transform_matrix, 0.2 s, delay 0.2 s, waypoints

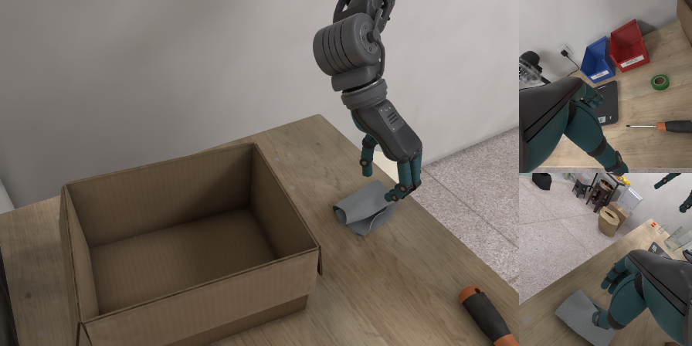R 308 -389 78, 0 0 -100, 8 100 0, 40, tips 15 20 124, 21 75 125, 4 75 126, -12 75 122. L 385 -54 224, 0 0 -100, -100 0 0, 96, tips 15 12 123, 21 -106 124, 4 -106 125, -13 -107 122. Base. Camera 844 -250 554, -59 -43 -68, -62 78 5
right matrix: -0.997 0.079 -0.003 0.308 0.079 0.997 -0.002 -0.389 0.003 -0.002 -1.000 0.078; gripper: 0.040; thumb: 0.015 0.020 0.124; index: 0.021 0.075 0.125; middle: 0.004 0.075 0.126; ring: -0.012 0.075 0.122
left matrix: 0.000 -1.000 -0.001 0.385 -1.000 0.000 -0.001 -0.054 0.001 0.001 -1.000 0.224; gripper: 0.096; thumb: 0.015 0.012 0.123; index: 0.021 -0.106 0.124; middle: 0.004 -0.106 0.125; ring: -0.013 -0.107 0.122
base: 0.000 0.000 0.000

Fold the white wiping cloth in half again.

right matrix: -0.997 0.079 -0.005 0.311 0.079 0.997 -0.005 -0.390 0.004 -0.005 -1.000 0.077; gripper: 0.037; thumb: 0.015 0.022 0.124; index: 0.021 0.072 0.125; middle: 0.004 0.072 0.126; ring: -0.012 0.072 0.122
left matrix: 0.000 -1.000 0.000 0.385 -1.000 0.000 0.000 -0.054 0.000 0.000 -1.000 0.224
